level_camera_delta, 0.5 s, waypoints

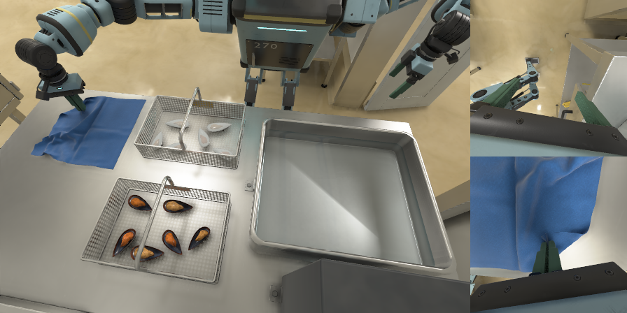R -562 594 579, 0 100 0, -98 0 -20, 3. L 560 559 645, -20 98 7, -33 0 -94, 110. Camera 1514, -1 85 52, 100 1 0

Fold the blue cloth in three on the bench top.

R498483499500500500503 L500500500
